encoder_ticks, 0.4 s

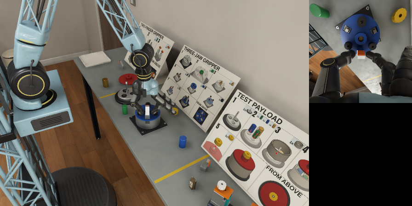R joints -5 21 -28 134 20 26 -11, 497 -159 108, 4 -4 -100, 89 -46 5, 29, tips 0 -27 176, 30 123 159, 0 26 178, -30 122 160. Torso joints 537. Camera 153 -910 784, 36 71 -61, 89 -45 0
1986,2288,1730,3572,2278,2340,1921,29,0,-27,176,30,123,159,0,26,178,-30,122,160,537

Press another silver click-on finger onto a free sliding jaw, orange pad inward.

1957,2250,1701,3566,2239,2378,1954,31,0,-29,176,30,126,156,0,26,178,-30,125,158,537
